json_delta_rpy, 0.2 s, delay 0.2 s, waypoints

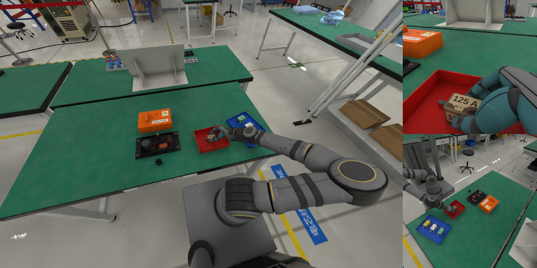R 386 -10 29, 1 71 -71, 100 -1 0, 21, tips 12 23 104, 16 56 105, 3 57 105. Base. Head -14 54. Camera 10 140 623, 57 -14 -81, -24 -97 0

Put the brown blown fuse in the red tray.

{"arm": {"position": {"x": 0.0, "y": -0.1, "z": 0.1}, "grip": 0.28, "thumb": {"thumb_x": 0.0, "thumb_y": -1.1, "thumb_z": 0.0}, "index": {"index_x": 1.2, "index_y": 1.1, "index_z": 0.2}, "middle": {"middle_x": 0.1, "middle_y": 1.1, "middle_z": 0.0}}, "base": {"forward": 0.2, "left": 0.7, "turn_left": 0.0}, "head": {"pan": 0.1, "tilt": 0.0}}
